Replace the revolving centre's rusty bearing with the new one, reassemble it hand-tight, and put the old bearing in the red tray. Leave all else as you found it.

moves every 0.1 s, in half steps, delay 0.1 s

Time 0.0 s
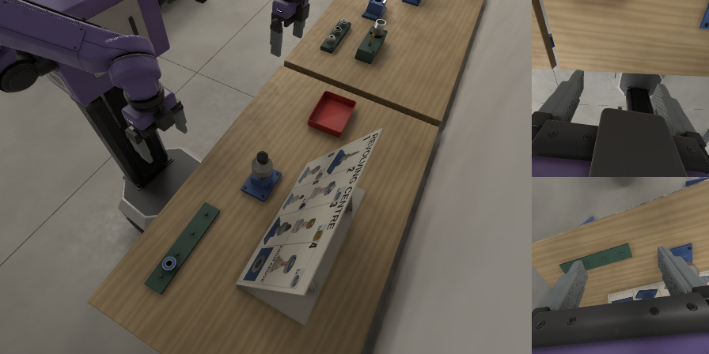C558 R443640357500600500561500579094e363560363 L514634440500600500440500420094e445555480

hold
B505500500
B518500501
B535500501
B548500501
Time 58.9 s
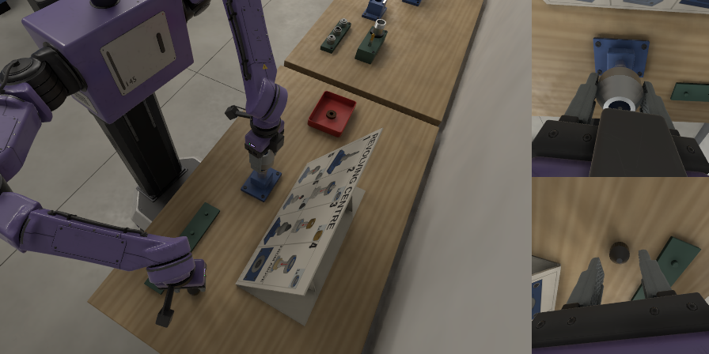C558 R457689290500600500400500496048e377618310 L499670367500600500440500420057e475574436

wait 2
L499502503
L498508504
L496520505
L498530504
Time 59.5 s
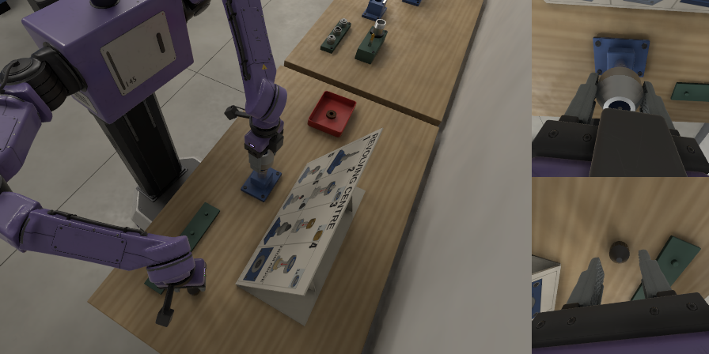C558 R457689290500600500400500496048e377618310 L499670367500600500440500420057e475574436

L498536504
L499536503
L498530501
L498526501
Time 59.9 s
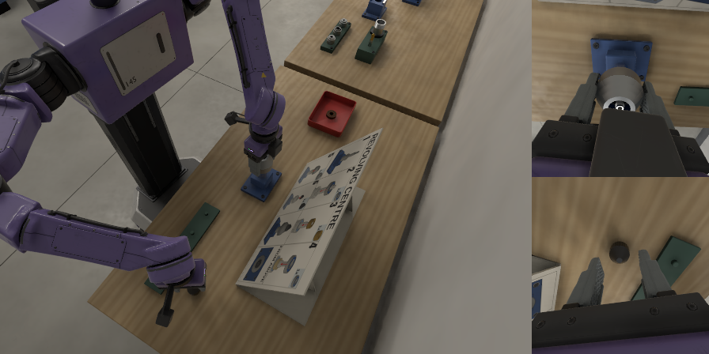C558 R457689290500600500400500496048e377618310 L499677367500600500440500420057e476577434

hold
hold
hold
R501512502
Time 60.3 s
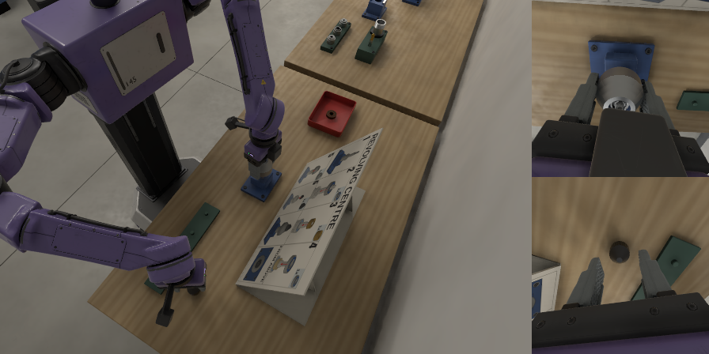C558 R457689290500600500400500496048e377618310 L498680367500600500440500420057e476578433

R503526501e506518499
R501542502
R501548502
R498544501
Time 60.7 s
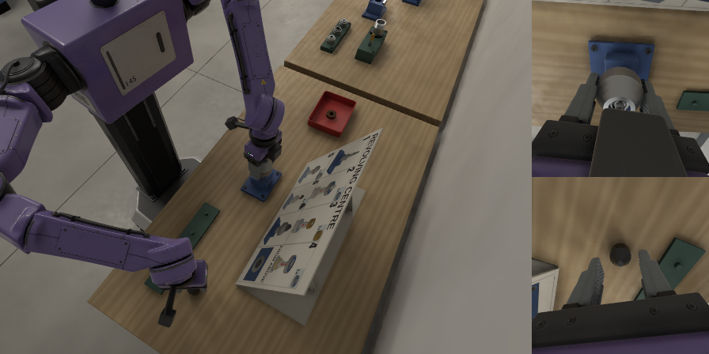C558 R457693290500600500400500496048e378620310 L498680367500600500440500420057e476578433

R498536501
hold
hold
hold
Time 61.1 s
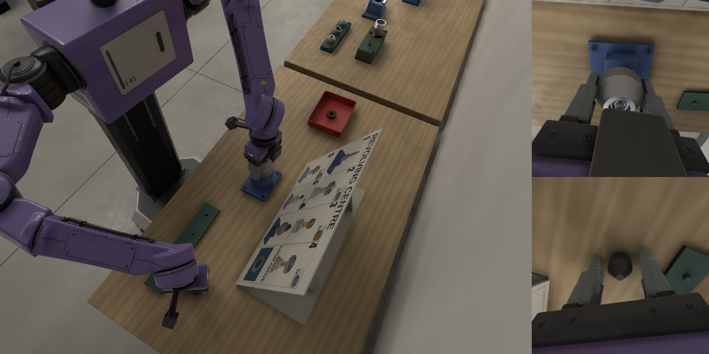C558 R457699290500600500400500496048e379622310 L498680367500600500440500420057e476578433

R499500503500500500460 L498502501500500500521
R500500500500500500460
R500500500500500500471
R500500500
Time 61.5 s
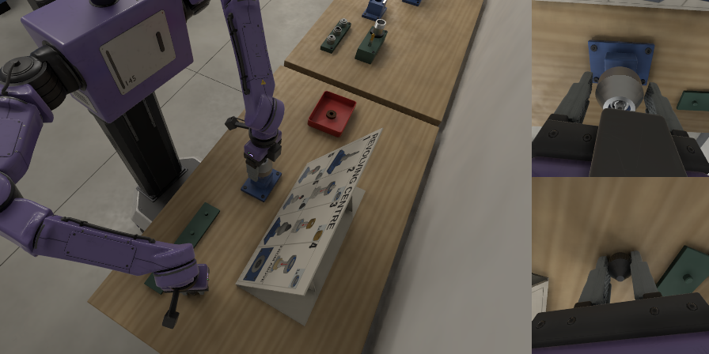C558 R457700290500600500400500496029e379622310 L498680367500600500440500420078e476578433

R501496502 L501496502
R503476505500494500500 L501474502
R507450517500488500500 L503446501
R523426544500478500500 L504414500
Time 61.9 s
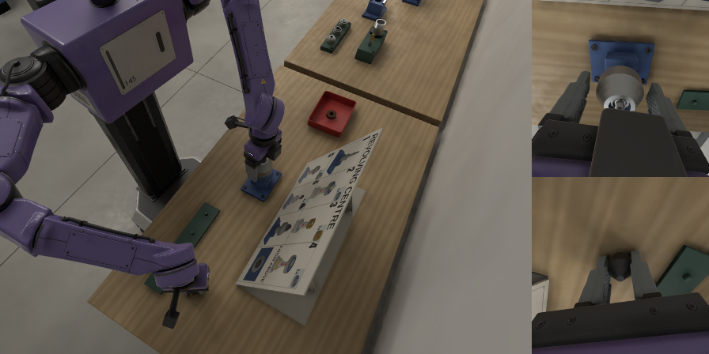C558 R457698291500600500400500494029e379622310 L498678367500600500440500420078e476577433

R538416575500472500500e514472504 L507398505500500500516
R551420602500466500500 L516404528
R556430611500464500500 L527424556
R558436614500464500500 L541450592
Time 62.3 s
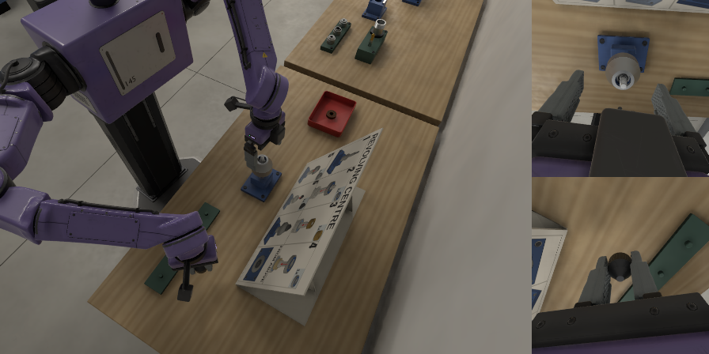C558 R465684305500600500403500476029e382616311 L501661370501600499440500420094e474570442

R561440615500464500500e557472516 L549470615
R560442618500464500500e561474518 L553482629e522458598
R559442616500464500500e566476522 L556490634
R558444614502464499500 L556494634
